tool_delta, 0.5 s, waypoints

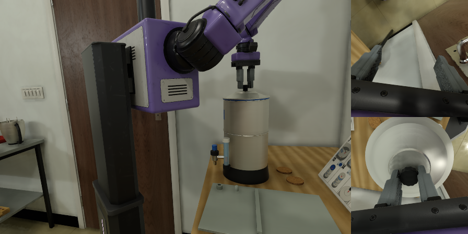R 272 29 793, 0 100 0, -99 0 -15, 31. L -63 86 1186, 0 100 0, -54 0 84, 94. Base. Camera 398, -1 17 98, 100 6 0

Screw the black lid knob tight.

R500499500500500493515 L500500500 B500500500
